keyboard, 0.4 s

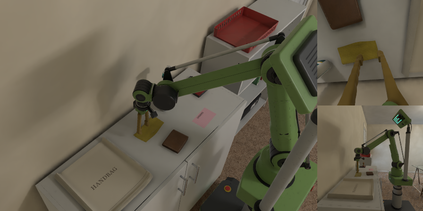R -34 1195 939, 0 100 1, -57 1 -82, 47. Camera 1258, 3 74 67, 100 -4 0

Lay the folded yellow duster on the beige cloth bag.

> a1 r1 s1 x26
